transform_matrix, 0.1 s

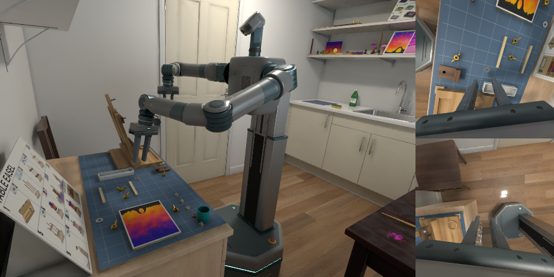R 392 -379 1016, 0 0 -100, -97 26 0, 30. L 690 7 897, 20 1 -98, 91 38 18, 40. Base. Camera 949 983 1324, -51 -80 -31, -85 52 5
right matrix: -0.258 -0.966 -0.003 0.392 -0.966 0.258 0.002 -0.379 -0.001 0.003 -1.000 1.016; gripper: 0.030
left matrix: -0.375 0.906 0.196 0.690 0.925 0.381 0.009 0.007 -0.066 0.184 -0.981 0.897; gripper: 0.040
base: 0.000 0.000 0.000

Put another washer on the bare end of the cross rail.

right matrix: -0.258 -0.966 -0.003 0.392 -0.966 0.258 0.002 -0.380 -0.001 0.003 -1.000 1.016
left matrix: -0.494 0.870 0.011 0.711 0.870 0.494 0.003 0.028 -0.003 0.011 -1.000 0.884
